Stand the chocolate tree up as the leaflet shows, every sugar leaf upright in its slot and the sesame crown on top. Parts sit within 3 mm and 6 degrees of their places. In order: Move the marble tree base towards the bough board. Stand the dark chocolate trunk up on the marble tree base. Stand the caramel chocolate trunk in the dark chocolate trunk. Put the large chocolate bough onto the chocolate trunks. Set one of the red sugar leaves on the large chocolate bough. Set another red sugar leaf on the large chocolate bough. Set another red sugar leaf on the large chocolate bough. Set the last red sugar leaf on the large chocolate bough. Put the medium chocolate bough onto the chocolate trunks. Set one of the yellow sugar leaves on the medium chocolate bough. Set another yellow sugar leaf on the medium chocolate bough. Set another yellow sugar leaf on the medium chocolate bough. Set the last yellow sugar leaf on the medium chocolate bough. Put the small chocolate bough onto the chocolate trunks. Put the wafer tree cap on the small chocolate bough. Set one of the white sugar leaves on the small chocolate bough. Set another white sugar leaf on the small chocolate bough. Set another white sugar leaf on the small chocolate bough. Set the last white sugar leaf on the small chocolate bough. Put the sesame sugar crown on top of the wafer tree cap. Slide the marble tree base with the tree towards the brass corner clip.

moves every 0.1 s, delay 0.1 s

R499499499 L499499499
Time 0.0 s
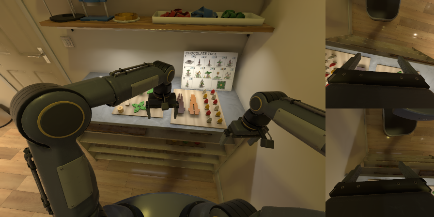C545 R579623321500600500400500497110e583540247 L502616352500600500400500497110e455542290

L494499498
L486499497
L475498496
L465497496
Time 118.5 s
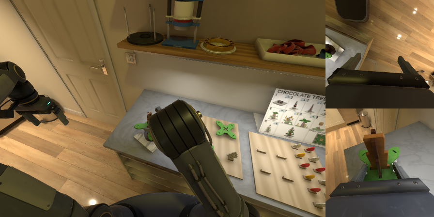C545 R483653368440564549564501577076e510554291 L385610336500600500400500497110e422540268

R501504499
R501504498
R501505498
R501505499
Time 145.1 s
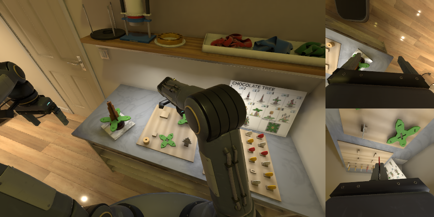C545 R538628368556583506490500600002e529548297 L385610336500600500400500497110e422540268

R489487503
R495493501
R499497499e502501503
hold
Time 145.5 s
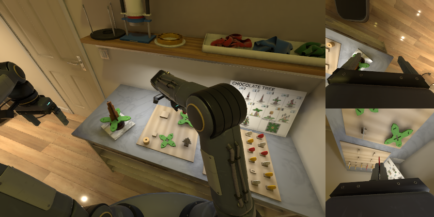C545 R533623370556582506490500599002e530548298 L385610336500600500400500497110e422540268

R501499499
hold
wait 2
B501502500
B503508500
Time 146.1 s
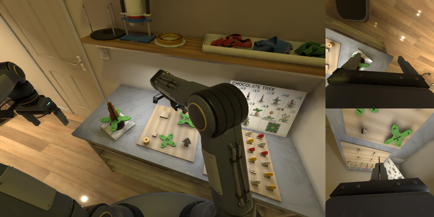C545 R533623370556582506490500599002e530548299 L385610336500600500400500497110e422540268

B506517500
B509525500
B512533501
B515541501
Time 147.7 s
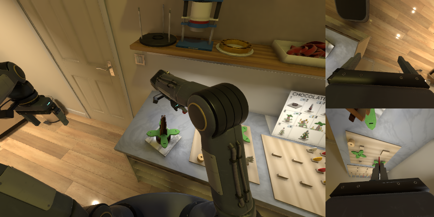C545 R534623370557582506490500599002e528548299 L385610336500600500400500497110e420540269

B518549500
B515541501
B513534501
B510527500
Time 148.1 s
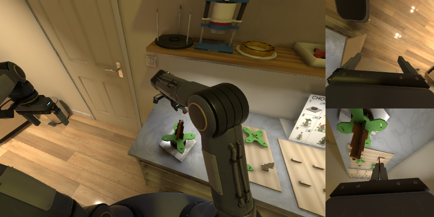C545 R534623370557582506490500599002e529548299 L385610336500600500400500497110e421540268

B507519500
B504510500
hold
hold
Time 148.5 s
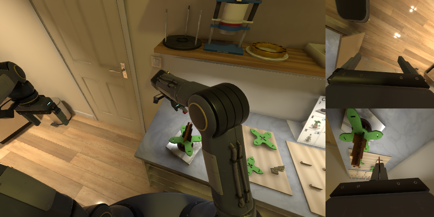C545 R534623370557582506490500599002e531548298 L386610336500600500400500497110e423540268

hold
hold
hold
hold
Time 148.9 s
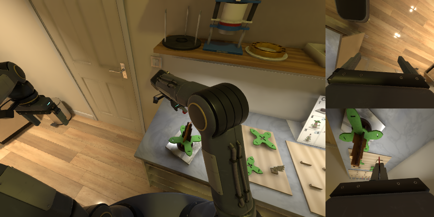C545 R533623370556582506490500599002e530548299 L385610336500600500400500497110e422540268

hold
R502505499
R502511499
R503519499
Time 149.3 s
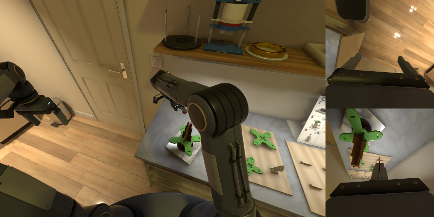C545 R533625370556582506490500599002e530549299 L385610336500600500400500497110e422540268

R505526498500501500500
R506529498
R506527498
R504528498
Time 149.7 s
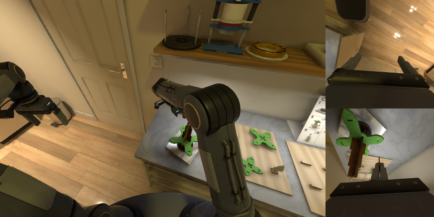C545 R535635370557582505491500600002e528552302 L385610336500600500400500497110e422540268

R502529498
R501528499
R501526499
R501520499
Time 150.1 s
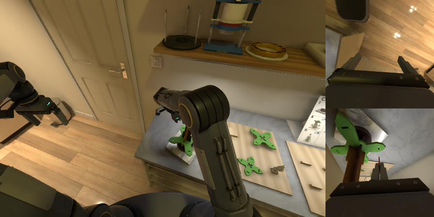C545 R536648369557582505491501600002e525556306 L385610336500600500400500497110e422540268

R501513499
hold
R501501499
hold
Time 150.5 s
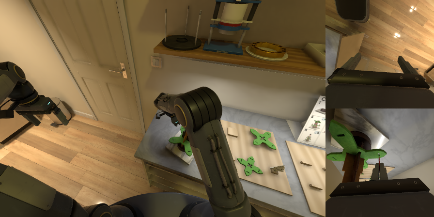C545 R536653369557582505490500600002e524557307 L385610336500600500400500497110e422540268

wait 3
R501499499
hold
hold
R501499499500501500500
R501500499
R501502499
R501504499
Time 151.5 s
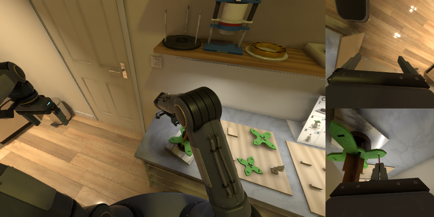C545 R535653369557582505491500600002e524557308 L385610336500600500400500497110e422540268

R501504498
R501503498500501501500
R500502499
R500502499
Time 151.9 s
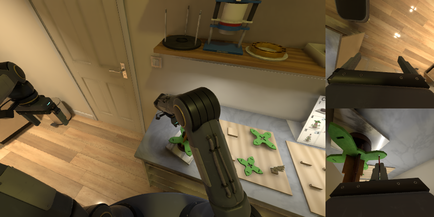C545 R536654369556583504492501600002e523558308 L385610336500600500400500497110e422540268

hold
hold
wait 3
R502500499
R502501499
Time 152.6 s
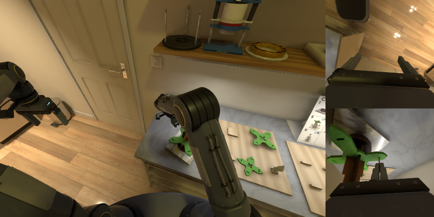C545 R535655369556583504492501600002e523558308 L385610336500600500400500497110e422540268

R502502499
R501502499
R501502499
R501502499
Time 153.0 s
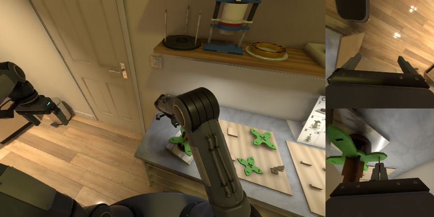C545 R536656369556583504492501600002e523559309 L385610336500600500400500497110e422540268

hold
R501501499
R501501499
R501501499
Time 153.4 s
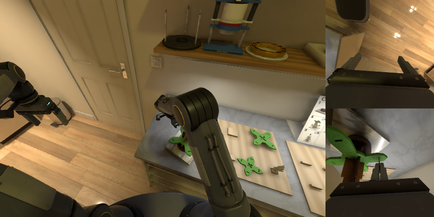C545 R536657369556583504492501600002e523559309 L385610336500600500400500497110e422540268

R501501499
R501502499
R501502499
R501502499
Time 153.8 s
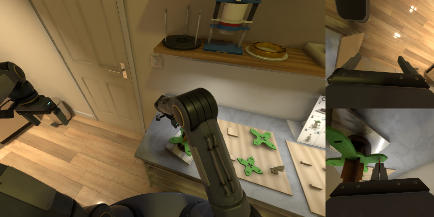C545 R536658369556583504492501600002e523560309 L385610336500600500400500497110e422540268

hold
hold
R501500499
hold
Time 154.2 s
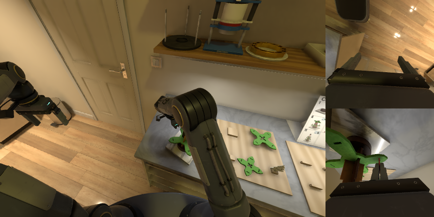C545 R536658369556583504492501600002e522560309 L385610336500600500400500497110e422540268

hold
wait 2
R501499499
R501498499
hold
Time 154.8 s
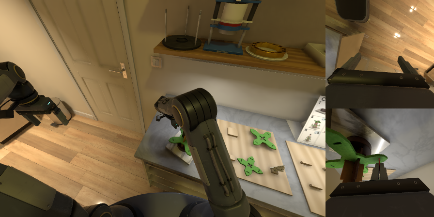C545 R536658369556583504492501600002e523560309 L385610336500600500400500497110e422540268

hold
hold
R501499499500500500514
R501499499500500500512
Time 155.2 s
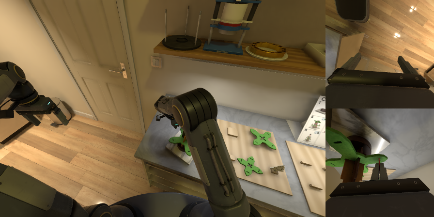C545 R536658369556583504492501600002e523560309 L385610336500600500400500497110e422540268

hold
hold
hold
hold
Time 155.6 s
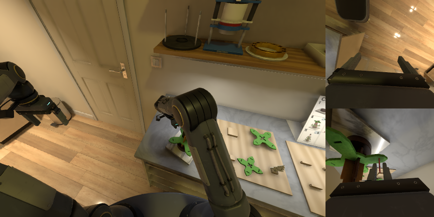C545 R536658369556583504492501600014e523560309 L385610336500600500400500497110e422540268

hold
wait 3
R501491499
R501481499
R500469499
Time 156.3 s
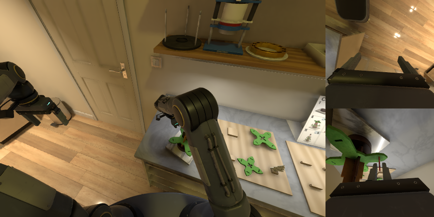C545 R536654369556583504492501600014e523558308 L385610336500600500400500497110e422540268

R500460499
R501454499
R501453498
R502455499
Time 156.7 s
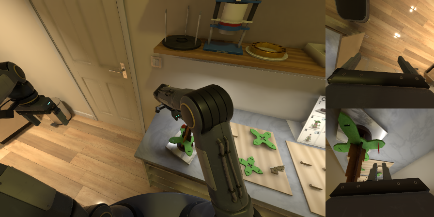C545 R535636369556583504492501600014e528551302 L385610336500600500400500497110e422540268

R504458499
R518472494500502500500
R534487487500504500500
R543496485500505499500e525489491
